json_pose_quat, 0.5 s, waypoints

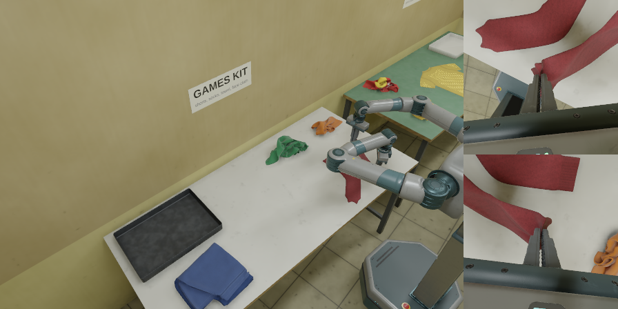R 684 -77 122, 0 0 -100, 100 5 0, 5. L 433 29 124, 0 0 -100, 62 -78 0, 4. Base. Camera -200 1450 1625, 60 -40 -70, -60 -80 -6
{"right": {"position": [0.684, -0.077, 0.122], "rotation": [0.001, 0.691, 0.723, 0.001], "gripper": 0.005}, "left": {"position": [0.433, 0.029, 0.124], "rotation": [0.001, 0.944, 0.331, 0.001], "gripper": 0.004}, "base": [0.000, 0.000, 0.000]}

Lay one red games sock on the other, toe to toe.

{"right": {"position": [0.668, -0.014, 0.127], "rotation": [0.001, 0.697, 0.717, 0.000]}, "left": {"position": [0.420, 0.100, 0.128], "rotation": [-0.001, 0.946, 0.323, -0.001], "gripper": 0.005}}
